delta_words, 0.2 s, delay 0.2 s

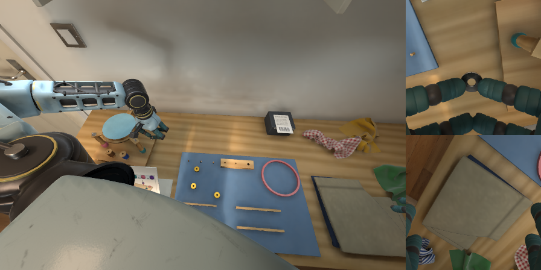R 542 426 5, 0 100 1, -52 -1 85, 112, tips 19 -66 131, 19 66 131, -19 66 131, -19 -66 131. L -199 537 344, 0 100 0, -93 0 36, 9, tips 19 11 109, 19 -14 109, -19 -7 108, -19 6 108. Base. Head 29 57. Camera 708, 0 84 54, 100 0 0

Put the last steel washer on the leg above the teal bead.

R right 0i500500500r500500500 L left 76 down 8 away 13 cw 2 close 9t500498498i500505497m500502499r500498499 B500500500 E500499
